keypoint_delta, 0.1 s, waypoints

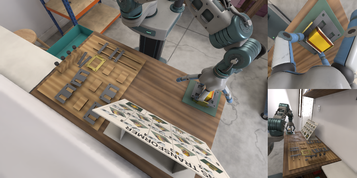R 328 559 254, 1 100 -1, -47 0 -88, 72, tips 0 -49 157, 126 0 136, 0 42 157, -113 0 146. Base. Camera 617, 1 91 42, 100 -1 0

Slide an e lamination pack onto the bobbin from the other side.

R502501499503500505496501496t500497500i500500500m500503500r500500500 B500500500
